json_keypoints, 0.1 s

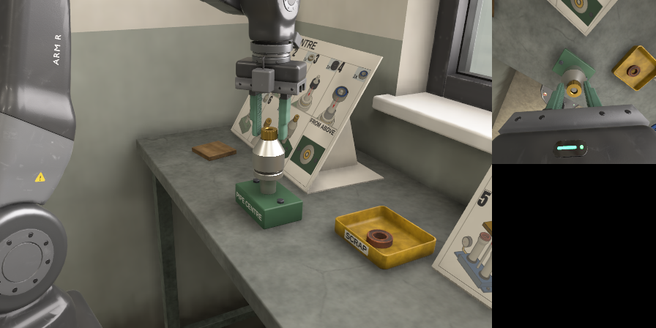R 518 81 159, 0 0 -100, 50 -87 0, 38. Base. Camera 28 -523 425, 54 74 -39, 81 -59 0
{"arm": {"points": [518.2, 81.7, 279.2, 503.8, 106.3, 159.1, 532.4, 56.2, 159.3]}, "base": [0.0, 0.0, 0.000]}

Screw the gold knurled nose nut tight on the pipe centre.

{"arm": {"points": [517.9, 81.9, 279.5, 503.1, 106.4, 159.4, 532.1, 56.5, 159.6]}, "base": [0.0, -0.2, 0.000]}
